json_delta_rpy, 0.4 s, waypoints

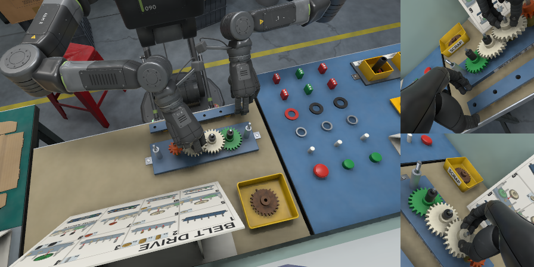R 550 -6 70, 0 0 -100, 93 36 0, 17, tips 14 31 124, 23 63 125, 5 62 124, -10 43 56, -22 42 51. L 447 154 52, 0 0 -100, -100 0 0, 46, tips 15 -16 124, 24 -77 126, 6 -78 125, -10 -41 66, -22 -39 60. Base. Camera 838 -23 673, -45 6 -89, 23 97 -5

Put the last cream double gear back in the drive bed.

{"right": {"position": {"x": -0.5, "y": 0.2, "z": -2.8}, "rotation": {"roll": -0.1, "pitch": 0.2, "yaw": 0.0}, "thumb": {"thumb_x": -0.1, "thumb_y": -1.0, "thumb_z": 0.0}, "index": {"index_x": 0.0, "index_y": 1.0, "index_z": 0.0}, "middle": {"middle_x": 0.0, "middle_y": 0.6, "middle_z": 0.5}, "ring": {"ring_x": -0.1, "ring_y": 0.2, "ring_z": -0.3}, "little": {"little_x": 0.8, "little_y": -1.2, "little_z": 1.4}}, "left": {"position": {"x": 0.1, "y": 0.0, "z": 0.0}, "rotation": {"roll": 0.2, "pitch": 0.2, "yaw": -0.2}, "grip": 0.49, "thumb": {"thumb_x": 0.4, "thumb_y": -0.5, "thumb_z": 0.0}, "index": {"index_x": -0.3, "index_y": 0.2, "index_z": 0.0}, "middle": {"middle_x": 0.0, "middle_y": 0.1, "middle_z": 0.0}, "ring": {"ring_x": 0.0, "ring_y": 0.0, "ring_z": -0.4}, "little": {"little_x": 0.4, "little_y": -0.5, "little_z": -0.4}}, "base": {"forward": -0.5, "left": 0.2, "turn_left": 0.0}}
